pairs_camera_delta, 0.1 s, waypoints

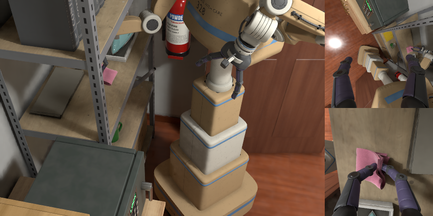R -303 -178 1883, 5 85 53, -97 -8 21, 2, tips 0 -10 147, 0 9 148. L 168 -90 1212, -38 53 76, -72 -68 12, 126, tips 0 75 146, 0 -74 147. Camera 2200, 1 -71 -70

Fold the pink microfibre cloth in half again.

R: position x=+0 y=-1 z=+0 grip=+34 thumb thumb_x=+0 thumb_y=-19 thumb_z=-1 index index_x=+0 index_y=+20 index_z=-1 | L: position x=+0 y=+0 z=+0 rotation rx=-0.7 ry=+0.2 rz=-0.4
